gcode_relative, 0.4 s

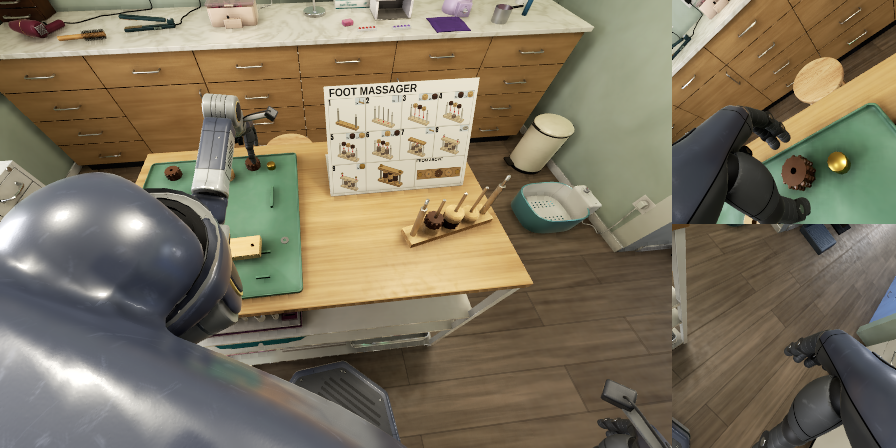R 276 -328 939, -17 12 -98, 80 -56 -21, 96, tips 15 -12 123, 21 106 124, 4 106 125, -13 107 122, -28 104 102. L 494 613 943, 0 -1 -100, -71 -70 1, 65, tips 15 -7 125, 24 -87 125, 7 -87 125, -10 -40 66, -22 -39 60. Base. Head 33 56. Camera 92 41 1497, 47 31 -83, 55 -83 0

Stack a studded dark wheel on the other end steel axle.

T2 G91 G1 X-0.8 Y19.6 Z-13.2 A0.3 B0.2 C0.6 S65.9
